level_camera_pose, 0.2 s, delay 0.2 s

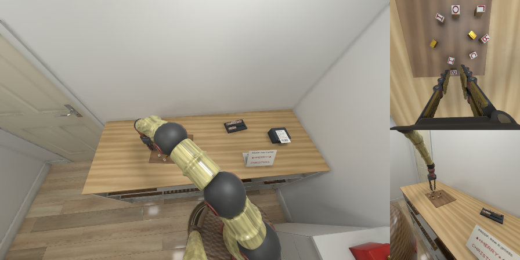R -309 913 447, 0 100 0, -2 0 -100, 28. Base. Camera 1832, 0 84 55, 100 -1 0
R423728362500600500498500400028 B500500500

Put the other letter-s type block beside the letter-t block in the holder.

R423730363500600500499500400028
